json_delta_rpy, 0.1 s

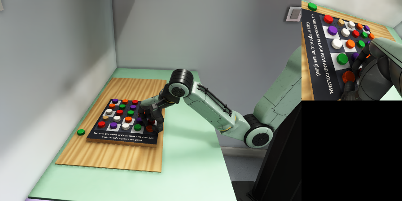R 502 -325 40, 0 0 -100, 11 -99 0, 19, tips 22 30 129, 23 83 130, 8 52 89, -13 48 79. Base. Camera 850 240 527, -46 -75 -48, -85 52 1

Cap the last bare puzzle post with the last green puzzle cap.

{"arm": {"position": {"x": 13.8, "y": -8.2, "z": 3.8}, "rotation": {"roll": -0.3, "pitch": -0.8, "yaw": -0.9}, "grip": 0.19}}
